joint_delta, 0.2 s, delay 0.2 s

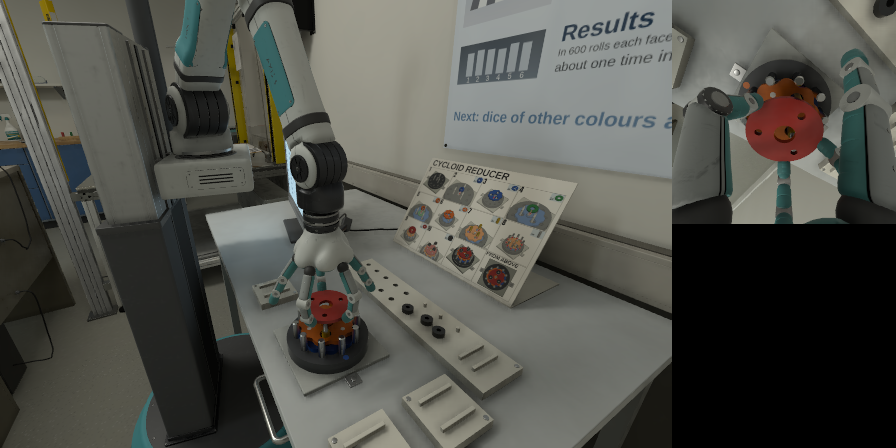R joints 62 34 122 0 24 34, 263 -381 99, 0 0 -100, -10 -99 0, 85, tips 0 -50 146, 94 -30 144, 30 42 146, -30 41 146, -93 -30 144. Torso joints 671. Base. Camera 162 -835 436, 25 90 -37, 96 -28 -3

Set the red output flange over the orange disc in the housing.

R500518496500487495485t500522494i500500500m487481495r513482495l500500500 B500500500
